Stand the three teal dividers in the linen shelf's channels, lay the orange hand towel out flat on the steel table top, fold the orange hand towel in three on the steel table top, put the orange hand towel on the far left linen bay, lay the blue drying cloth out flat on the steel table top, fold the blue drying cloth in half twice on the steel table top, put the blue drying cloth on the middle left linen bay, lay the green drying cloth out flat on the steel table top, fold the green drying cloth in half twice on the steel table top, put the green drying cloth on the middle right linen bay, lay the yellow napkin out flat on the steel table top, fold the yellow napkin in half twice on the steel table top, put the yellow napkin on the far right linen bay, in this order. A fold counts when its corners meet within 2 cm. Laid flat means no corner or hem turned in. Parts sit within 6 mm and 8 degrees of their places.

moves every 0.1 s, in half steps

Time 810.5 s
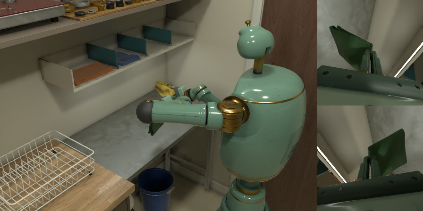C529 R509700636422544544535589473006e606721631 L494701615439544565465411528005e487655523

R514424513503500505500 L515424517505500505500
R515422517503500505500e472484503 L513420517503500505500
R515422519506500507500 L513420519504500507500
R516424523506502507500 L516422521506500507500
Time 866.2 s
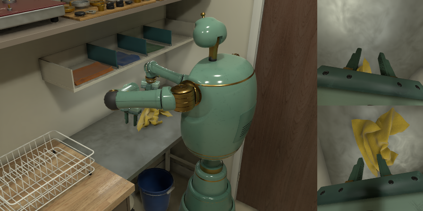C529 R483733702492600502596508472034e555702693 L458741639495600502410495544044e447665569

R510498562500502498500 L514508538501494498500
R512498563 L514510540501494498500
R512498563500502500504 L513510542500492500500
R512500561502502500500 L511508543500492500500
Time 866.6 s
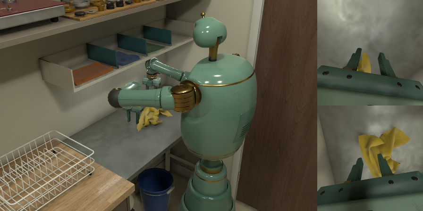C529 R485733716494600502595507471038e556698697 L460743648496600502408496539044e450667578

R512498563501502498500 L510508541500494500500
R509496558 L509508537500494500500
R509498549500502500500 L510508532
R508498539 L508506525502496500500
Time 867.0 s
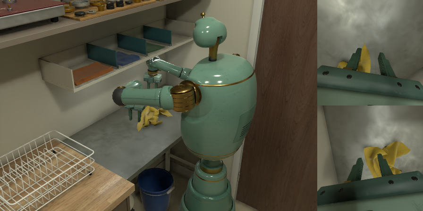C529 R487733727495600501595505469038e556693700 L462745656497600501407497535044e454669586

R507498527500502500505 L507504519
R503498514
R503500503502500500497
L502498500
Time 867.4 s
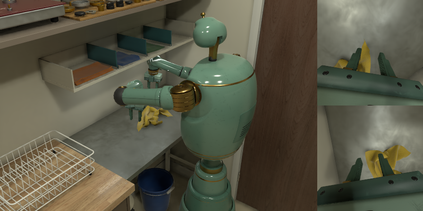C529 R488733730495600502595505469039e556692701 L463746658497600502406497534044e456670588

hold
hold
hold
R500504498 L507500504500502500497
R497508495500502500493 L519500510502506500492
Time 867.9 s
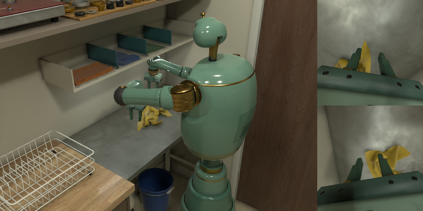C529 R488734730495600502595505469040e556692701 L463746658497600502406497535044e456670589

R494514493500504500500 L531500515502510500500
R492516492500506502495 L539500517504512499493
R492520492500506502500 L546500519504514499500
R492524492500506502494 L551498522505516497493
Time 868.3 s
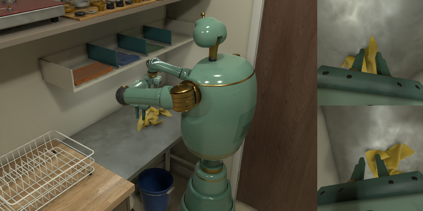C529 R486737729495600502594506466027e555693700 L470746662498600504409496542029e458671592

R490528492500506502500 L553498520505518497500
R487528491500506502493 L552498518505518497493
R489528490500506502500 L550500516506514499500
R489528490499508502495 L550506516506512499494
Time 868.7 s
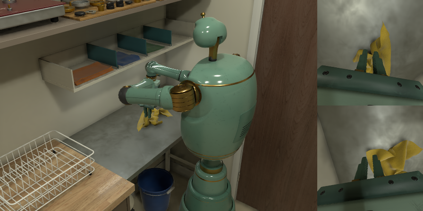C529 R483744727494600503592507461014e554694698 L482746667501600508416496554015e461672595

R489530490497508503500 L547514515505510497500
R488530493497508505497 L547520515505508497500
R488528495497506505500 L544522509506506499500
R490526494497506503495 L541522506506506499492
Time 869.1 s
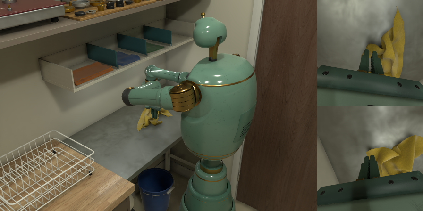C529 R481750726492600501590508456002e552695696 L491749670503599511419496558008e464676598

R495520495499504502500 L532518504504506499500
R497514497500502502500 L523514502504504499500
L513506501
hold
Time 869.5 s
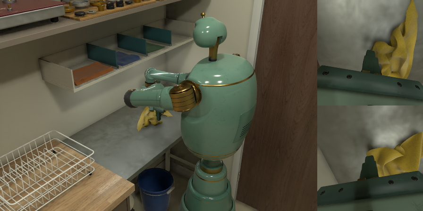C529 R480754725490600500588508454000e551695695 L498753671504599514421494561000e466679599

L500498500
hold
R500500500
L503502503
R498502499 L504504507
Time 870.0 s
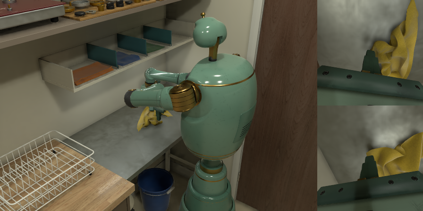C529 R480754725490600500588509454000e551695695 L498753671504599515421494561000e466679600

R498506499 L505508511
R500508498 L505510513
R501510498 L506512515
R501512498 L504514515
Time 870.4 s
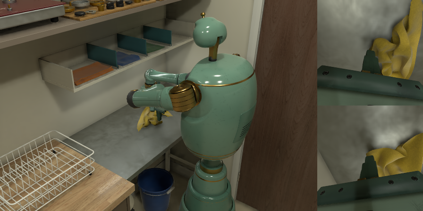C529 R480756725490600500588509454000e550695694 L499756675504599514421494561000e469681602

R501514498 L502516510
R500516500 L503516505
R500518500 L500518502
R500518502 L498518500
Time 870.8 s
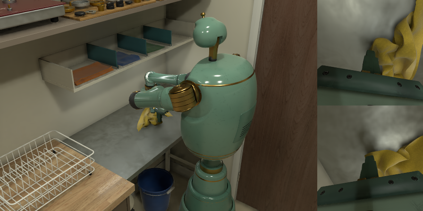C529 R480760725490600500588508454000e549695693 L499760676504599514421494561000e472683603

R502518500 L500518500
R500516498 L502518500
R500514498 L502514500
R500510500 L500510500
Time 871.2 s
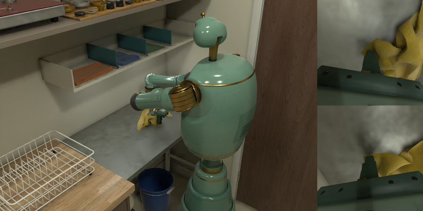C529 R479764725490600500588509454000e548695692 L499763676504599514421494561000e473685603

hold
L500502500
hold
hold
R501504498 L501502496
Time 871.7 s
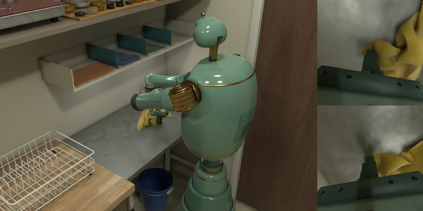C529 R479764725490600500588509454000e548694692 L499763676504599515421494561000e473686603

R501504498498502500500 L503502489e493494498
L504504483498500500500
R500504498500502500500 L504504476
R499504496 L505504470
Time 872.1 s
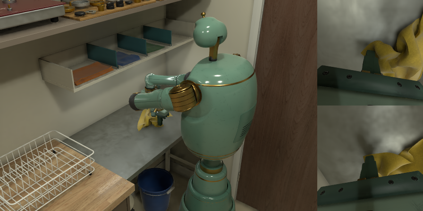C529 R479764724490600500588509453000e548694692 L500763672504599514421494561000e471685602

L504504466498500499500
R501504496500502500500 L504502466496500499500
R501504496 L502502467
R501504496 L502502468
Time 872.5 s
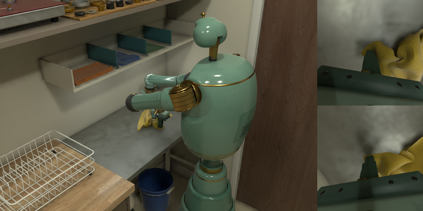C529 R479764724490600500587509452000e548695692 L501763665504599513421495561000e468684598

R501504496498502500500 L500502467498500500500
R501504496 L500502467496500501500
R501502496500502500500 L500504467
R500504494500502500500 L500504469
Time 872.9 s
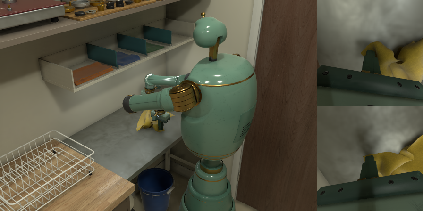C529 R479764723490600500587509451000e548695692 L501764660503599512421496561000e465684594

R500504494500502500500 L498504468498500500500
R500504494498502500500 L497504466496500501500
R500504494498504500500 L495504466
L495504466
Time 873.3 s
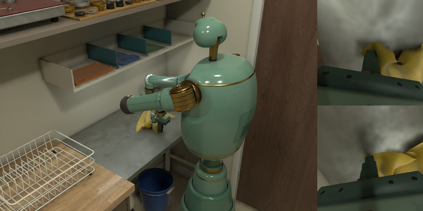C529 R479764722490599500585509449000e549696691 L500764652503599510421496561000e462683591

R501504496500502500500 L495504466498500500500
R500504494500502500500 L495504466
R500502494 L494504467498500500500
R500502494500502500500 L493504465496500501500
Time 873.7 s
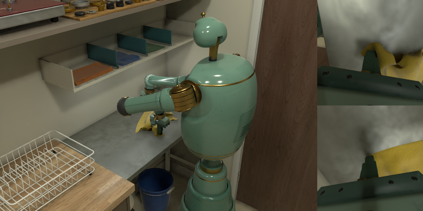C529 R479764722490599500585509448000e549697691 L499764646503599510421496561000e459683586

R500502494500504500500 L493504465
R500502494 L492504467
R500502494 L491504471
R500502494 L492504477499500502500
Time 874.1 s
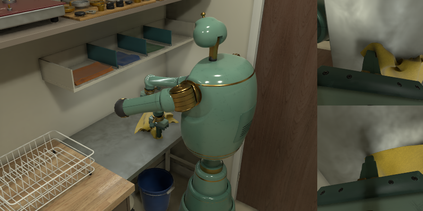C529 R479764720490599501584509447000e550698691 L498764639502600509421496561000e456682581

R500502494500502500500 L496504485
L498504490
hold
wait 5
L501504496
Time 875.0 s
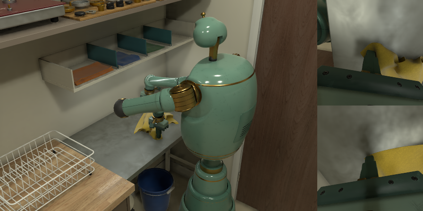C529 R479764720490599501584509446000e550698691 L497764638501600508421496562000e455682580

R501504498 L500504492
L500504485
R501504496 L499504482
L499504480
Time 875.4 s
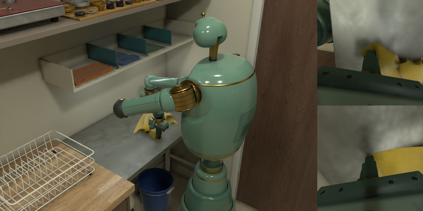C529 R479764720490599501584509446000e550698691 L497764636501600508421496561000e455682578

R501502496 L498504478
L498504476
R501502496 L498504476
R501504496 L498502478
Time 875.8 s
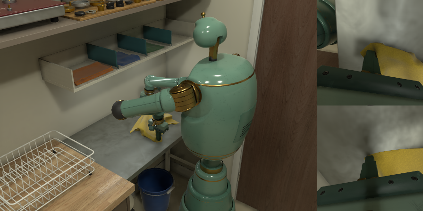C529 R479764719490599501584509446000e550699691 L497764632501600508421496562000e453682575

R501504496 L499502480
L498502484
R503504497 L499502488
hold
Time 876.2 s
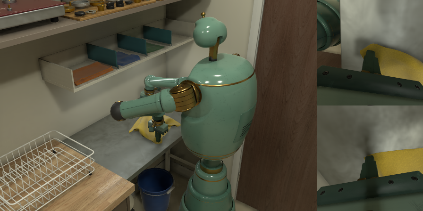C529 R479764719490599501584509446000e551699691 L497764628501600508421496561000e453681572

hold
hold
hold
hold
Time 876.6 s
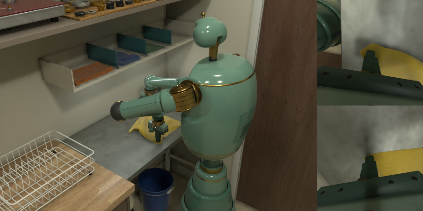C529 R479764719490599501584509446000e551699691 L497764628501600508421496561000e453681572

hold
hold
hold
R502490500498500499514 L500490500500500500514
R502476500498500499508 L500476498500500500508
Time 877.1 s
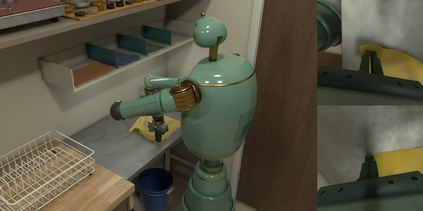C529 R479762719490600500584508446013e551699691 L497762628501600508421496562012e452681572

R502462501500500500500 L500462498
R507456502502502500500 L500456498498500500504
R515452500500504498504 L494456500
R526454497499504496507 L485456500498500500503
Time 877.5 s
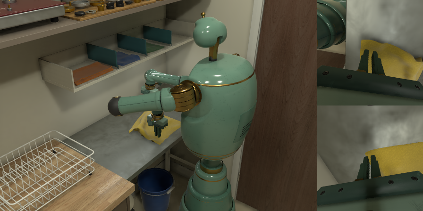C529 R481753719491600501583508444006e553699693 L495753627501600508421496562013e450675572

R537458493500504494500 L478460502
R548460488500506494510 L472464505498500500503
R562464482501506496500 L465468509
R571470480501506496503 L459472510499500502503
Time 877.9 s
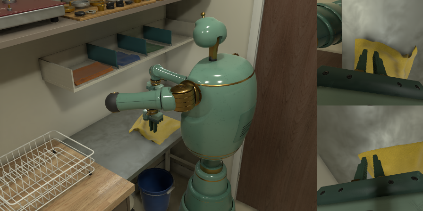C529 R490745717493600502581507442016e562705695 L490746628501600507421496561016e448668570

R576480474499504494500 L458480513499500502500
R574486473499504494500e565516520 L458486513
R562494476e561500530 L464492511498500500500
R549498481499502496500e550488533 L471496509
